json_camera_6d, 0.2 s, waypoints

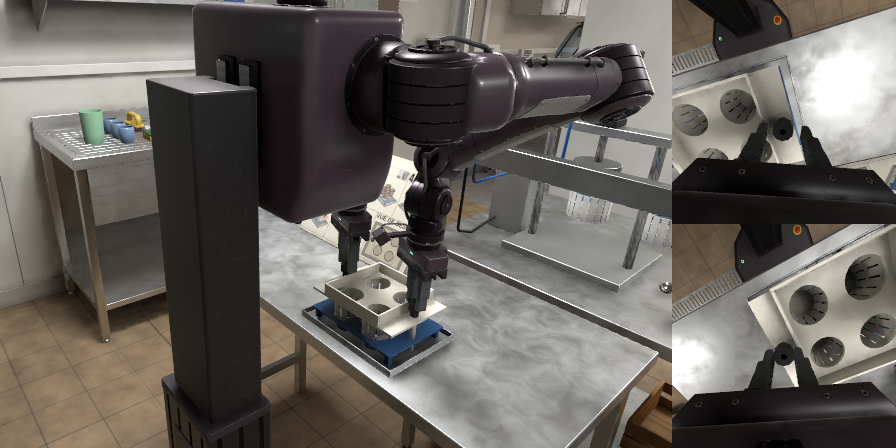R 157 149 1007, -5 92 39, -35 -38 86, 26. L 26 84 1145, -4 92 39, -35 -38 86, 45. Base. Camera 1501, 4 -92 -39
{"right": {"position": [0.157, 0.149, 1.007], "rotation": [-0.937, 0.095, -0.336, -0.346, -0.380, 0.858], "gripper": 0.026}, "left": {"position": [0.026, 0.084, 1.145], "rotation": [-0.936, 0.101, -0.337, -0.349, -0.379, 0.857], "gripper": 0.045}, "base": [0.000, 0.000, 0.000]}

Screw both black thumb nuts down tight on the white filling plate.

{"right": {"position": [0.157, 0.148, 1.008], "rotation": [-0.938, 0.099, -0.333, -0.345, -0.381, 0.858], "gripper": 0.000}, "left": {"position": [0.025, 0.083, 1.143], "rotation": [-0.936, 0.102, -0.337, -0.349, -0.379, 0.857], "gripper": 0.045}, "base": [0.000, 0.000, 0.000]}
